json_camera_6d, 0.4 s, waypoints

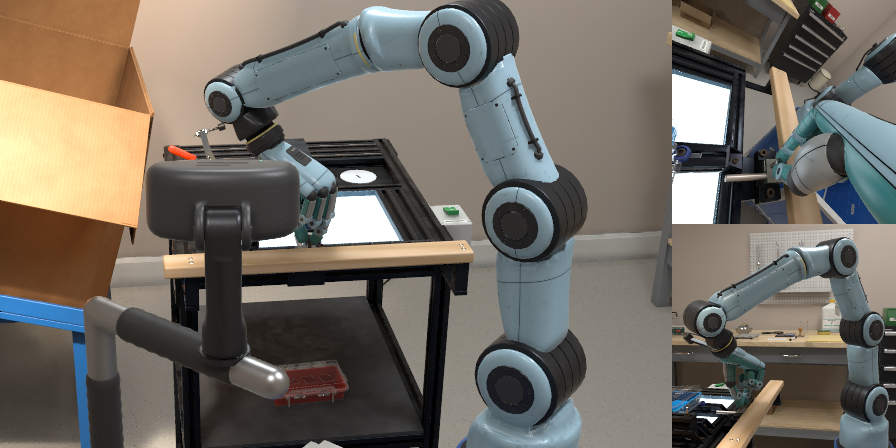R -44 17 1839, -3 92 40, 95 15 -28, 0, tips 16 46 147, 19 65 149, 8 53 74, -12 51 67, -26 50 60. Camera 1677, 3 -91 -41
{"arm": {"position": [-0.044, 0.017, 1.839], "rotation": [0.321, -0.372, 0.871, 0.947, 0.151, -0.284], "gripper": 0.000, "thumb": [0.016, 0.046, 0.147], "index": [0.019, 0.065, 0.149], "middle": [0.008, 0.053, 0.074], "ring": [-0.012, 0.051, 0.067], "little": [-0.026, 0.050, 0.060]}}

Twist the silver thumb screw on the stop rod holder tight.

{"arm": {"position": [-0.043, 0.014, 1.842], "rotation": [0.320, -0.375, 0.870, 0.947, 0.153, -0.283], "gripper": 0.000, "thumb": [0.016, 0.045, 0.146], "index": [0.019, 0.066, 0.149], "middle": [0.008, 0.053, 0.074], "ring": [-0.013, 0.051, 0.067], "little": [-0.026, 0.050, 0.060]}}
